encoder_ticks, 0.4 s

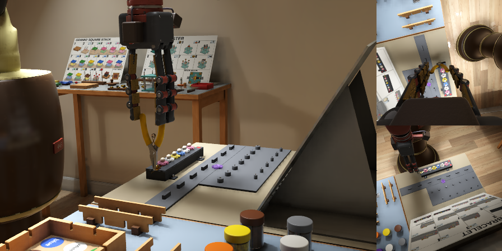R joints 30 11 37 95 1 38 89, 488 -255 144, 0 1 -100, -87 49 0, 58. Torso joints 255. Camera 636 -1063 287, -9 97 -21, 100 9 -2
2384,2174,2464,3127,2056,2476,3065,58,255

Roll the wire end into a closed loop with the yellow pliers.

2380,2180,2461,3120,2048,2480,2591,58,255
